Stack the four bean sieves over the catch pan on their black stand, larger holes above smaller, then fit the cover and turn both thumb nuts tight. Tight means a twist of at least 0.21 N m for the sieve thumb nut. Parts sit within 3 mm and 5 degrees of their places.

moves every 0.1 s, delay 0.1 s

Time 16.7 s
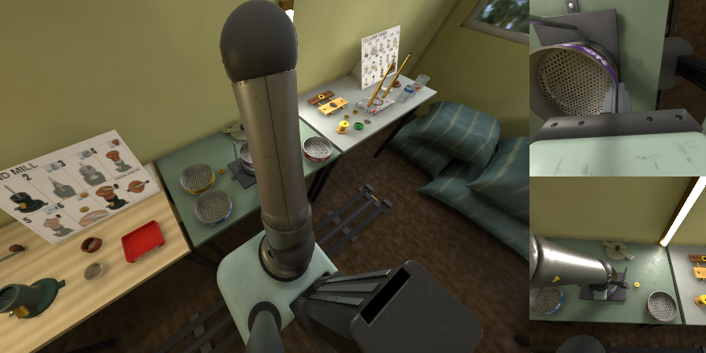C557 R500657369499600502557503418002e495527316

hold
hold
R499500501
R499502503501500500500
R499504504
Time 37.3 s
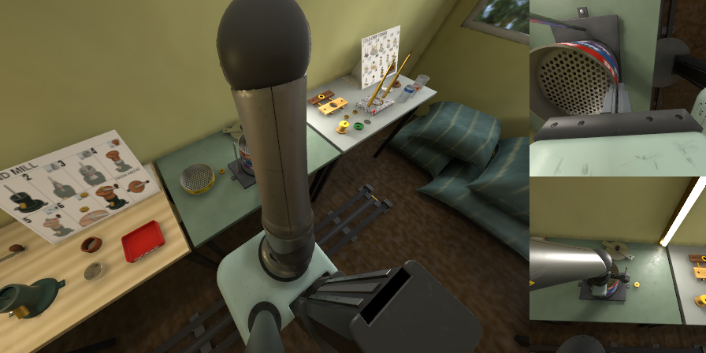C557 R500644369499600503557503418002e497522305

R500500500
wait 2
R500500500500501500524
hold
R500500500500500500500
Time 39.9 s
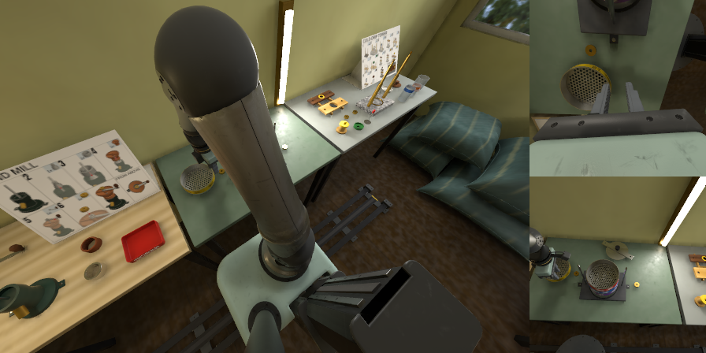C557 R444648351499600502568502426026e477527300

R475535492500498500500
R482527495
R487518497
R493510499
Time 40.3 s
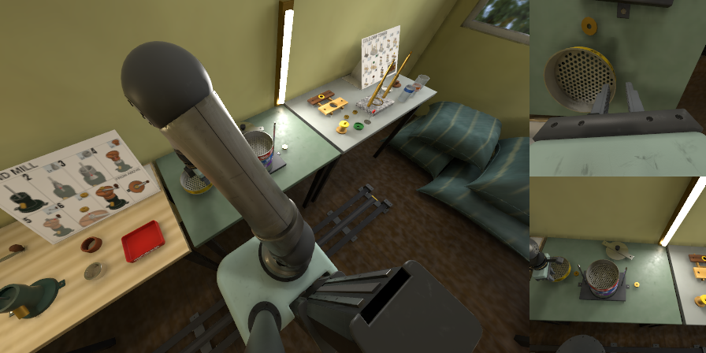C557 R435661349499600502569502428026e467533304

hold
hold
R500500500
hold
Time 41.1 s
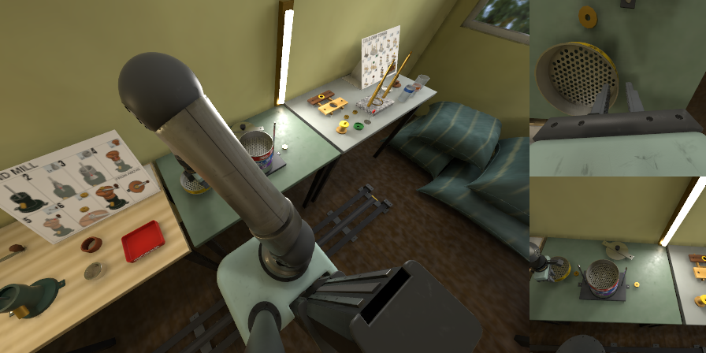C557 R433669348499600502569502428026e462537307

R501521500
R500514500
R501508500
hold
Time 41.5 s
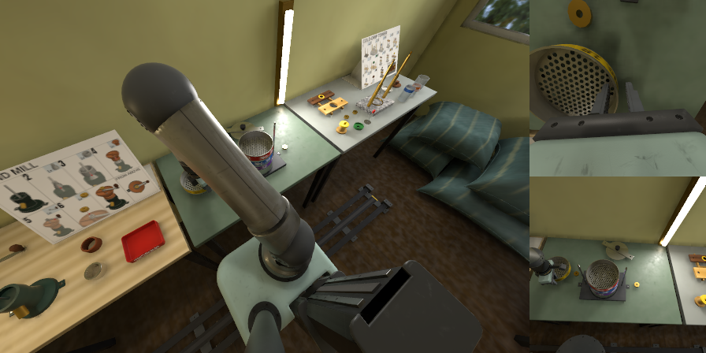C557 R433676349499600502569502428026e459541311

hold
R500500500500500500474
hold
hold
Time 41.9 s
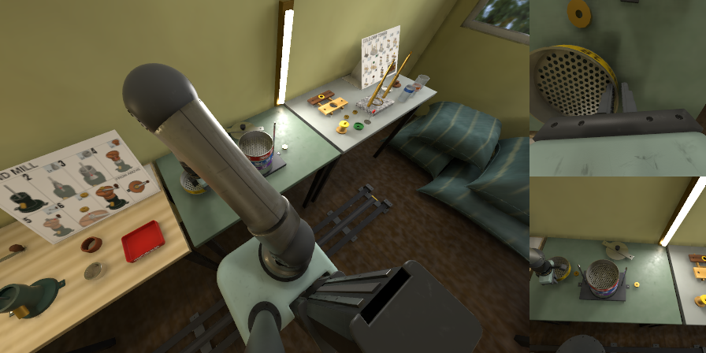C557 R433676349499600502569502428002e459541311

R500500500
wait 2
R500490500
R500478500
R502463502501501501500
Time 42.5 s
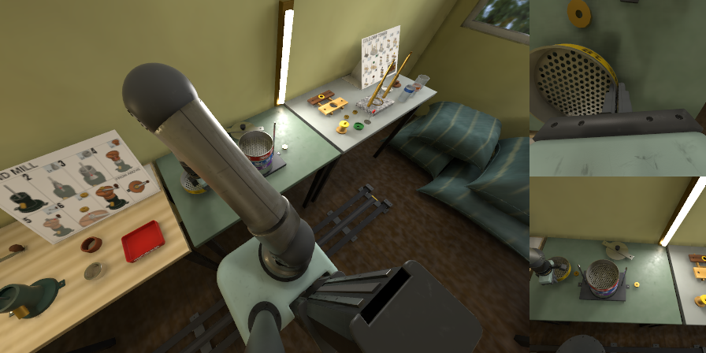C557 R434675348499600502569502428002e460540310

R505453506
R510450513500502500500
R514452520500502500500
R519458528500502500500
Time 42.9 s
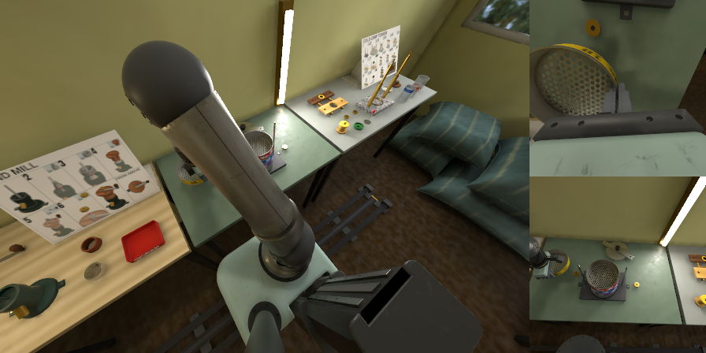C557 R436656351499600502568502427002e470531303

R524464533500502500500
R527470537501502500500
R529474539501502500500
R531478540501503500500
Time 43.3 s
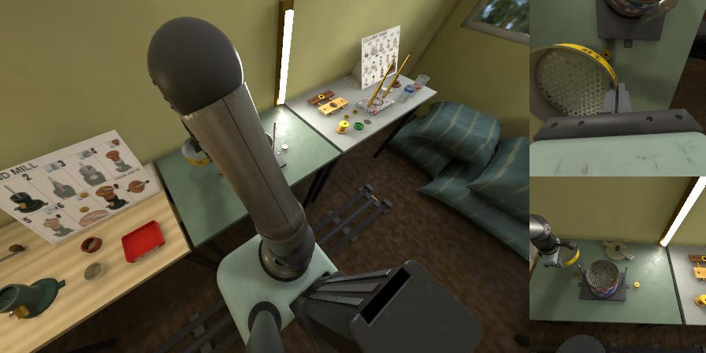C557 R446640365499600502566502425002e479526303

R533483540
R535484539500502501500
R536484539500503501500
R539483533
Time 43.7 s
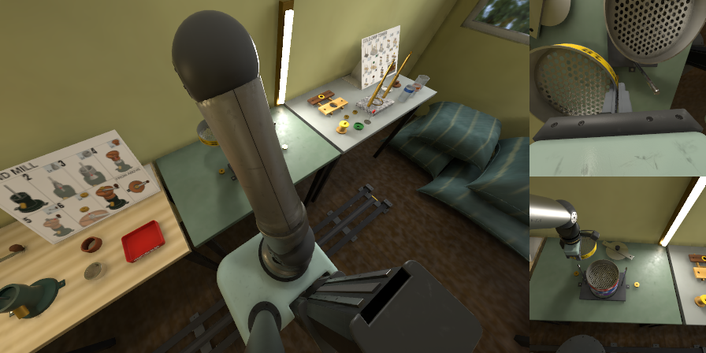C557 R460631382499600502563502423002e484527309

R541482525501502500500
R540483511501502500500
R537486497501502500500
R534490480
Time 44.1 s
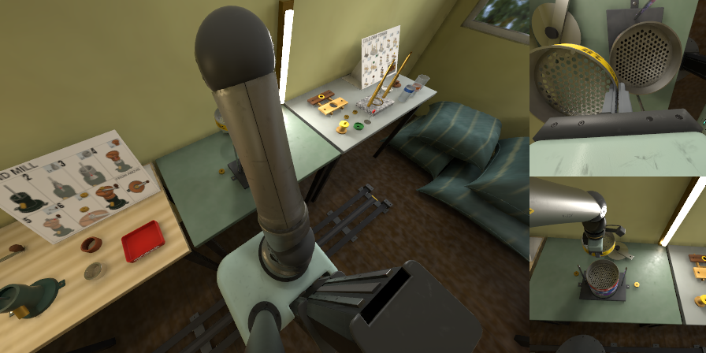C557 R480623392499600502560502420002e491526311

R533493467500502500500
R530500460500502500500
R527508461500502500500
R522517467500502500500
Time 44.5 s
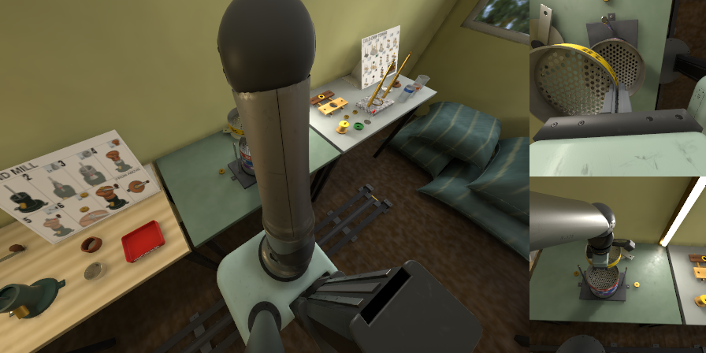C557 R492622380499600503558503419002e499521301

R515522476
R508520487
R503514495
R501508499
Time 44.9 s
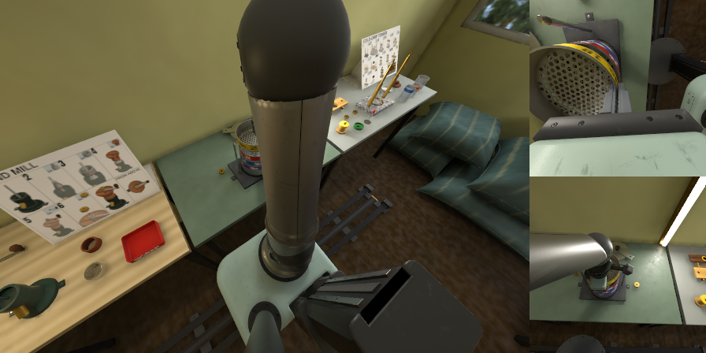C557 R500630369499600503557503418002e503519297

hold
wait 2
R500499501
hold
R500501501
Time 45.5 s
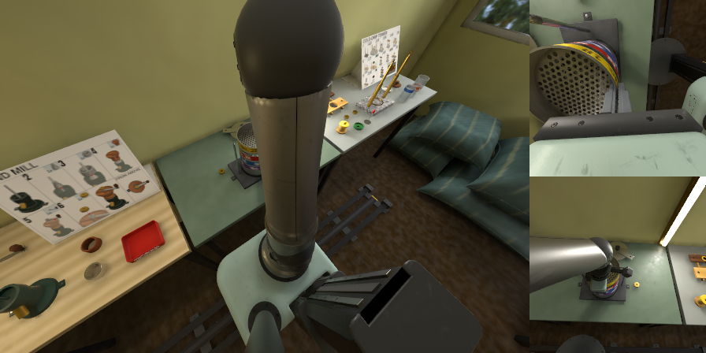C557 R500632369499600502557503418002e502519298

R500503501
R500505501
R500505500
R500505500
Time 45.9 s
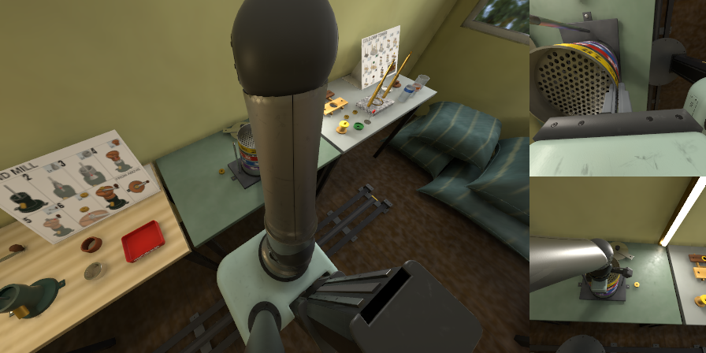C557 R500634370499600502557502418002e502520299

R500505500
R500504500
hold
hold
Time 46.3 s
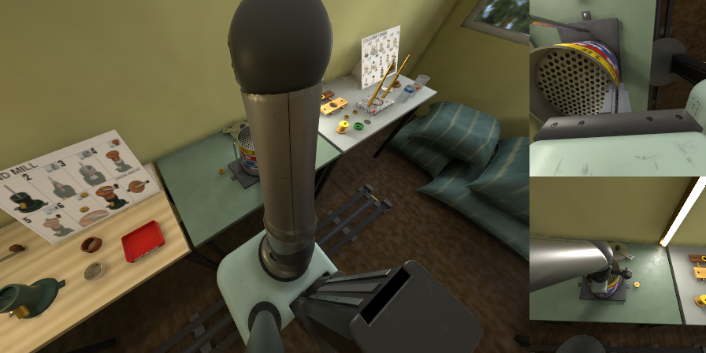C557 R500636370499600503557503418002e501520300

R500499500
hold
R500500500500500500523
hold
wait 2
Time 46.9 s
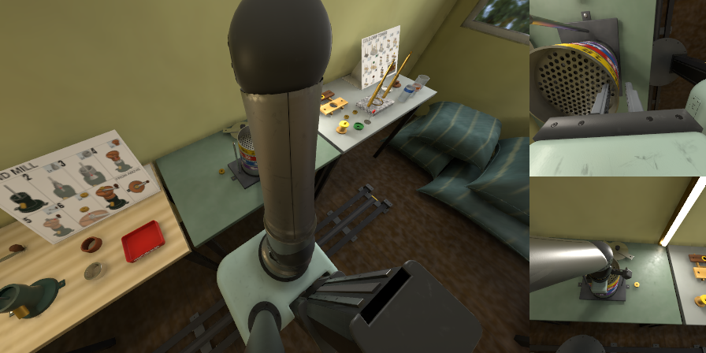C557 R500636370499600502557502418025e501520300

R500495500
R500485500
R499478503500499500527
R496476510500497500500
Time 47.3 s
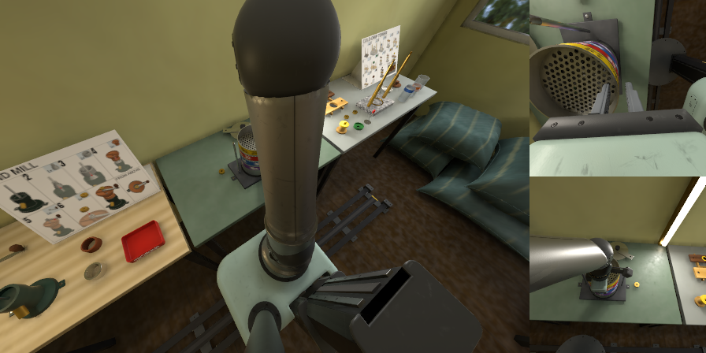C557 R500630370499600503557503418027e503519297

R492479522500493500500
R487484535500489500500
R482490546500485500500
R479494550500483500500
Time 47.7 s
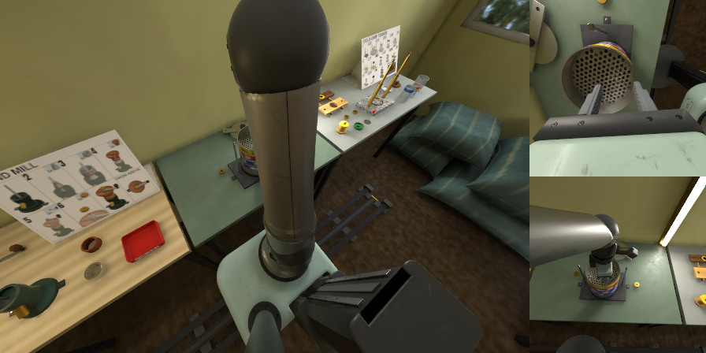C557 R494623384499600502570503428052e498522305

R479496551500483500500
R479500552500483500500
R480507551501483500500
R480514549501483501500
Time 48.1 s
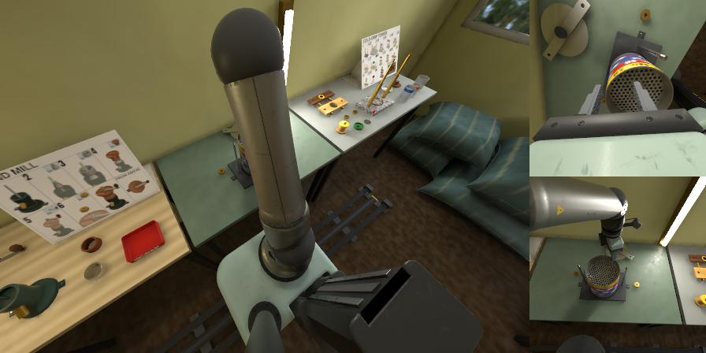C557 R486622405499600501584502446052e492529319

R481522546501483501500
R482530545501483500500
R483535541501483500500
R484539537500483500500
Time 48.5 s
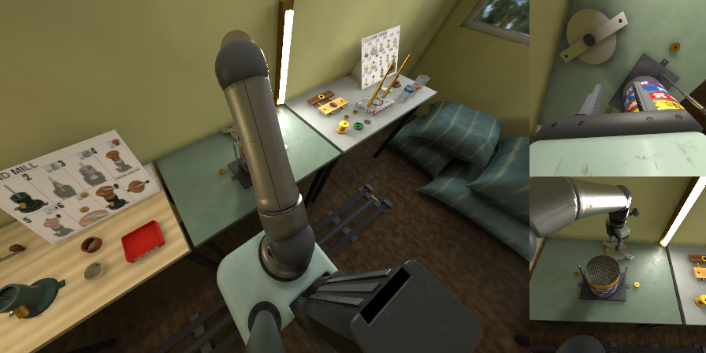C557 R478633425498600501595502470052e487543337

R486542534501483500500
R487545531501483500500
R489544527501485501500
R490541523501487501500
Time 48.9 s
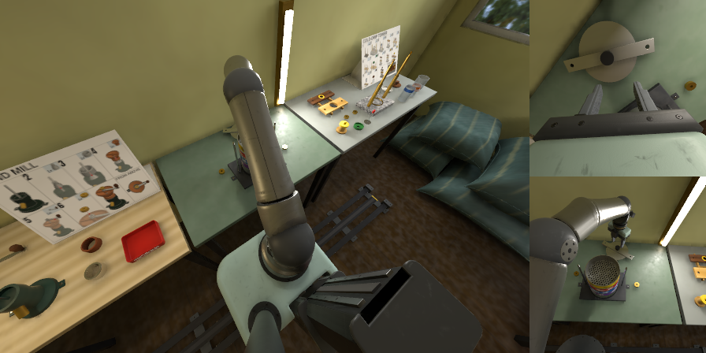C557 R471651440498600500600502495052e485562353

R492532518501490500500
R494521513
R496512508
hold
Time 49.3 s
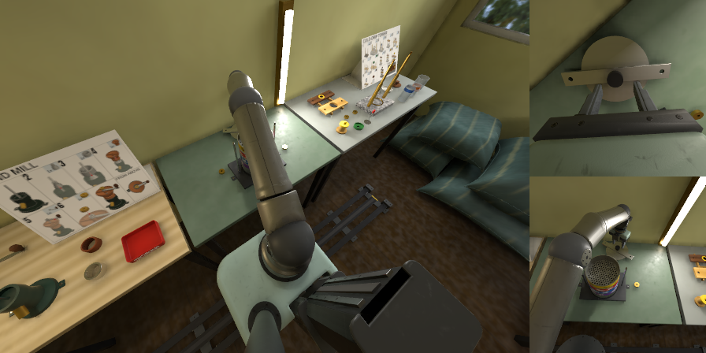C557 R468664447497600500600503507052e484580361

hold
hold
R500500500500499500500
hold
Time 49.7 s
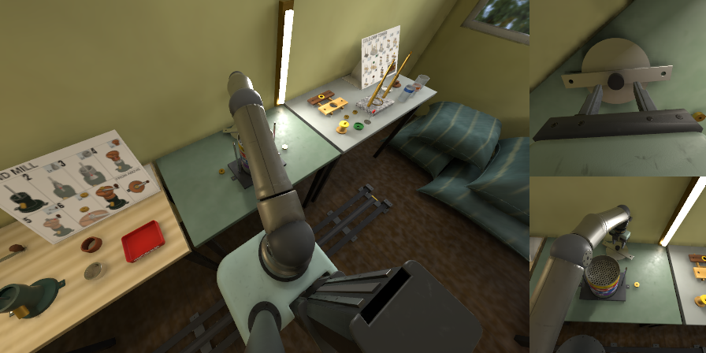C557 R468664447497600501600503507052e484580361

R500500500500500500500
R499504500
R498512500
R498519501
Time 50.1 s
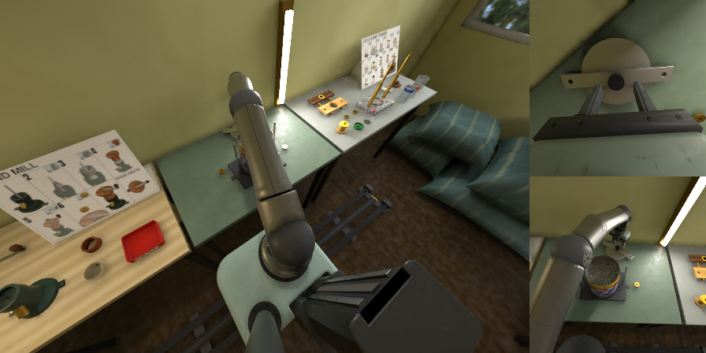C557 R468667447497600500600503507052e484581362

R498521500
R499518500
R500513500
R501508500
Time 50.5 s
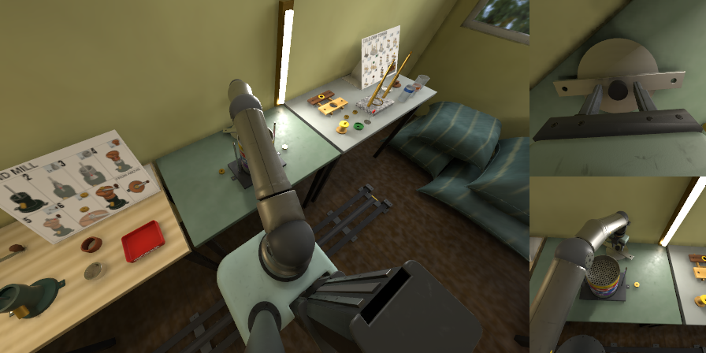C557 R467674447497600500600503507052e484585363

hold
R500500500
hold
R500500500500500500460
R500500500500500500460
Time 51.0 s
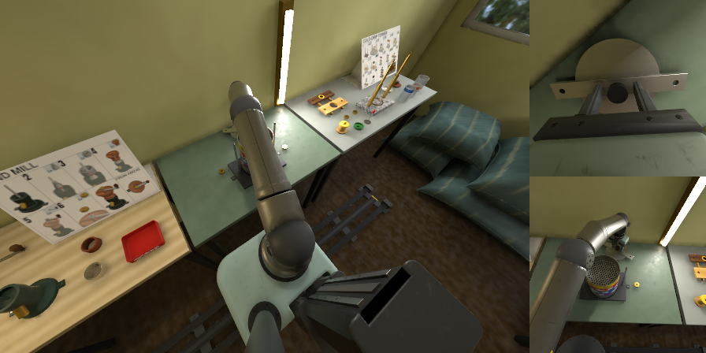C557 R467675447497600501600503507052e484586363

R500500500500500500460
R500500500500500500490
R500500500500500500490
R500500500500500500490
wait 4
R500491499
R500480498500499500500
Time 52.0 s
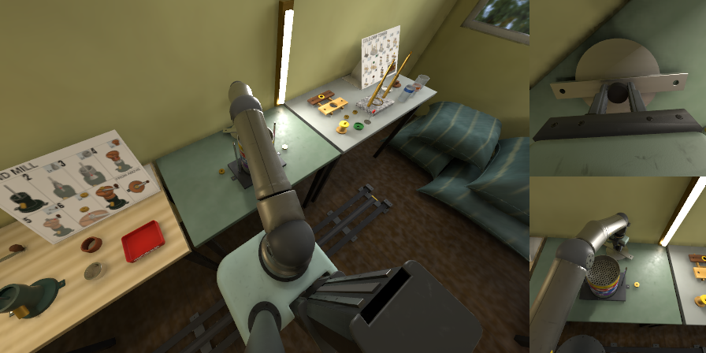C557 R467675447497600500600503507031e484586363

R501463497500496500500
R503452495500494500500
R503446493500493500500
R503446490500492500500
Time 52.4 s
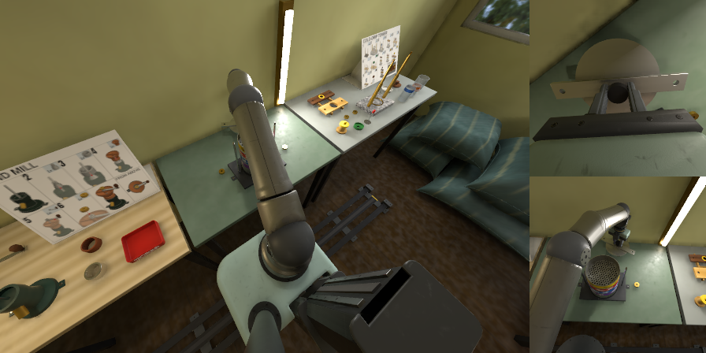C557 R468658445497600500599503514031e485576360

R503448487500492500500
R504448485500492500500
R506450481500492500500
R509452476500492500500
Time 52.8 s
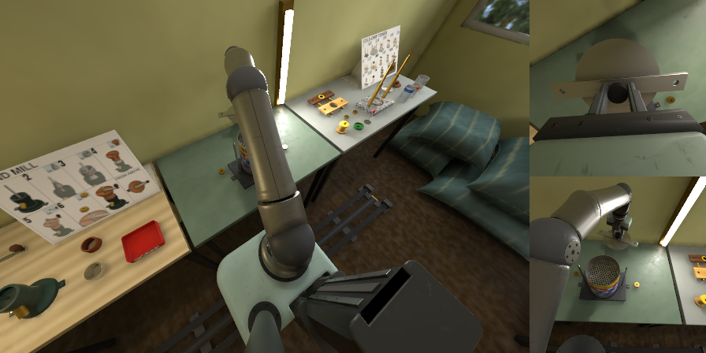C557 R469636439497600500596503526031e487561352

R511457470499492500500
R513463464499492500500
R515472458500492500500
R516479452500492500500
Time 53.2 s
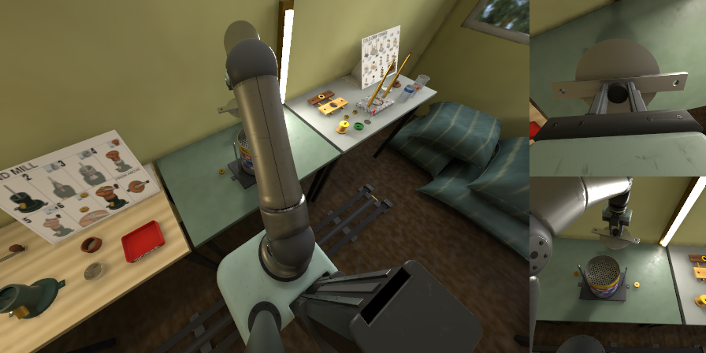C557 R474619425497600500593503538031e491544339

R517487451499492500500
R517493451499492500500
R517496451500492500500
R516499451500493499500
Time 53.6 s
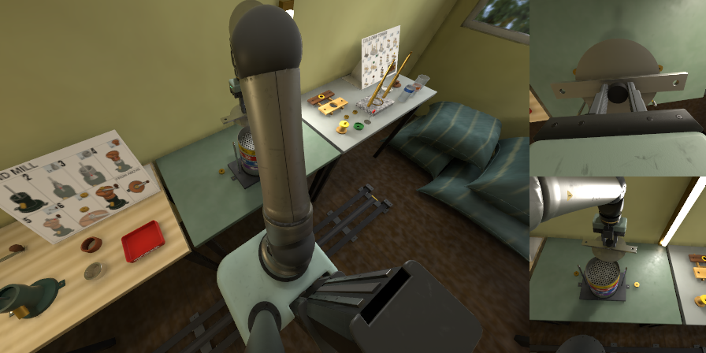C557 R482614401497600500586503550031e500526316

R514504457499494499500
R512508466499495500500
R508510480499497500500
R504509491
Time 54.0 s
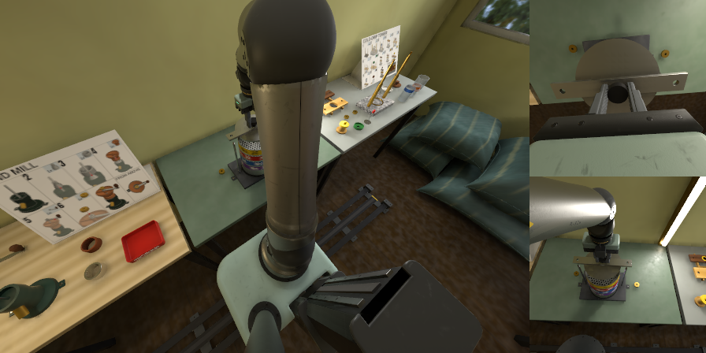C557 R487617386497600499582503557031e504521305

R501506498
R501502499
hold
hold
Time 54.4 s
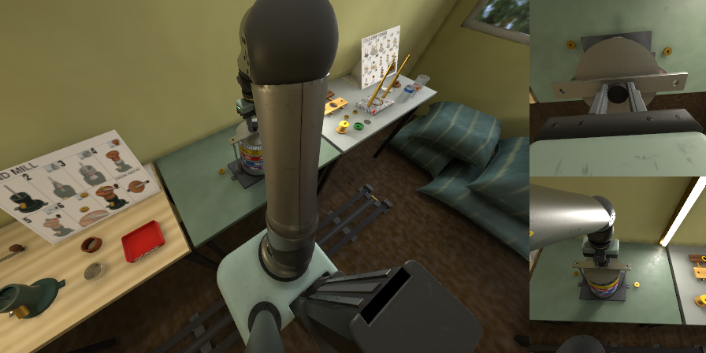C557 R488619385498600499582503557031e504521305

hold
R499500501
R499501501501500501500
R499502501
R500502501
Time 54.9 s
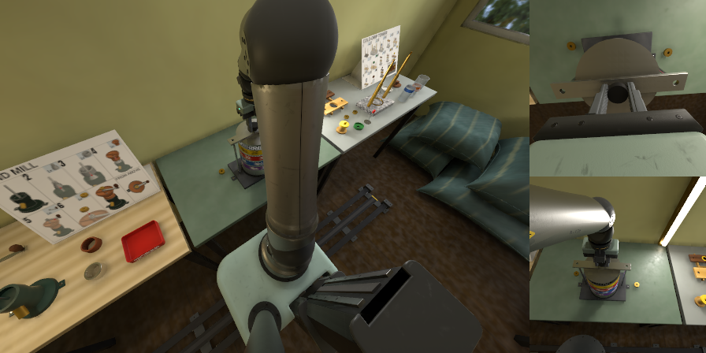C557 R488620386497600499582503557031e504521305

R500504501
R500504500
R500504500
R500504500
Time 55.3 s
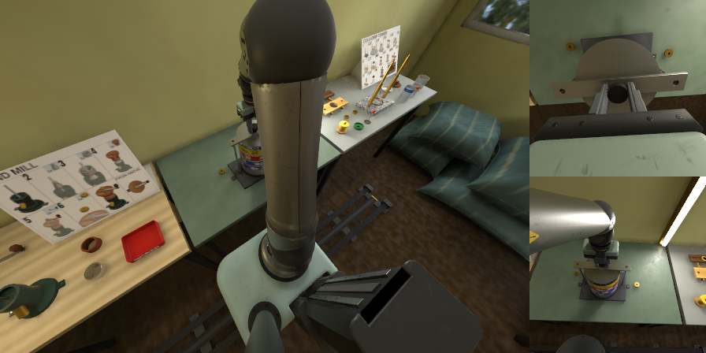C557 R488622386497600500582503557031e503522306

R501504500
R501503500
R500504500
R499504500
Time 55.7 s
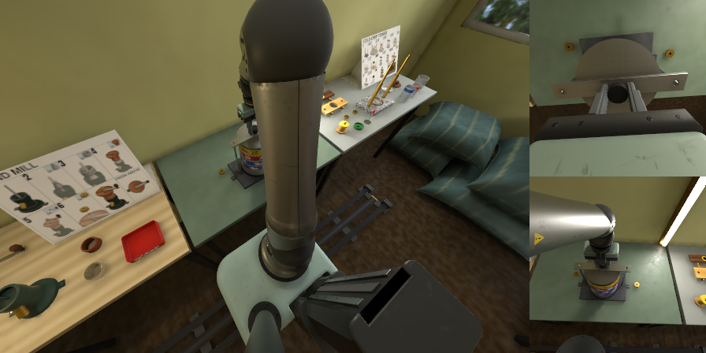C557 R488624386497600500582503557031e503522307

R499504500
R500504500
R500503500
hold
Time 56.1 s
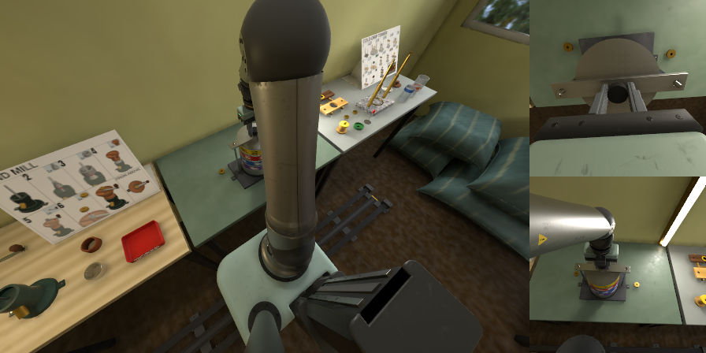C557 R488626386497600499582503557031e503522308

hold
R500501500500500500520
hold
hold
hold
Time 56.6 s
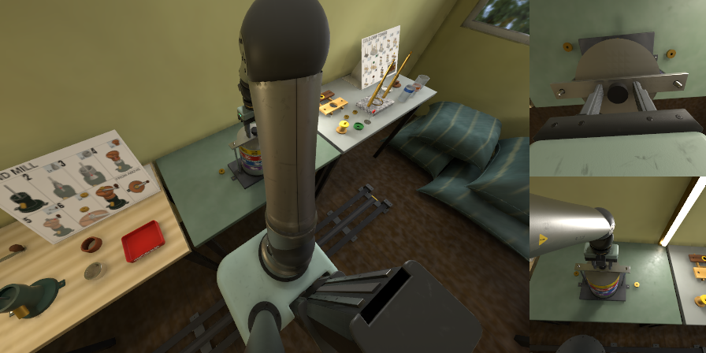C557 R488626386497600499582503557051e503523308

R500499500
R500491500
R501481501500499500494
R505476504500494500500
R511477509500487500500
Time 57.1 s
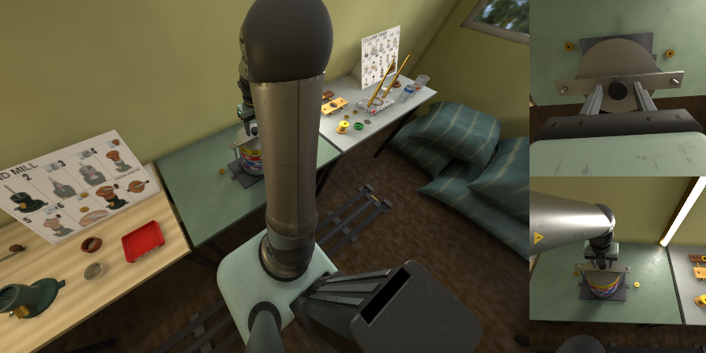C557 R488622386497600499582503557047e503522307

R523484517499474499500
R533491525500462499500
R538495530500457500500
R540497530500454500500
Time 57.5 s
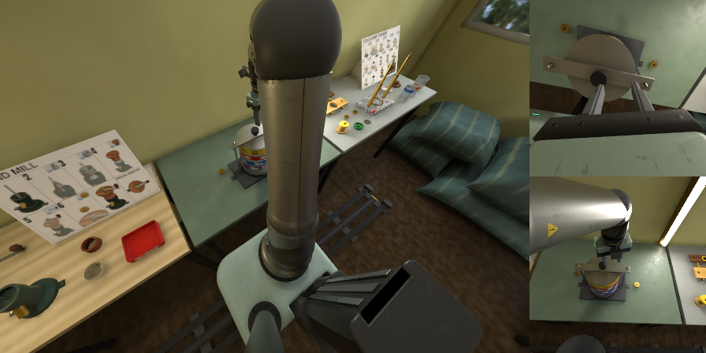C557 R497615393498600498555503583045e506522309

R540502530500453500500
R539509529500453500500
R534522525500453500500
R528534521501456500500
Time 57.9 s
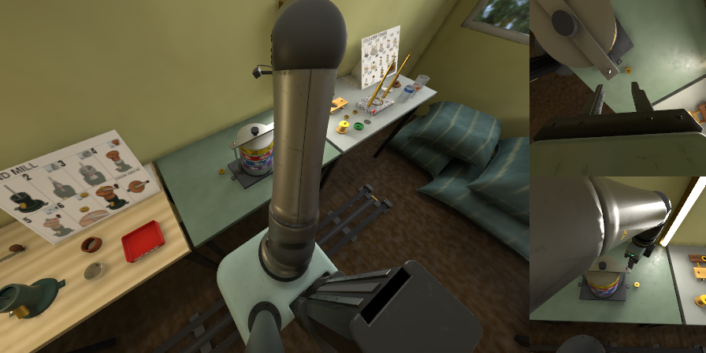C557 R515617407500600497479503598045e514529324

R521543516501470500500
R514549511501485500500e506518525
R508553507
R504555504
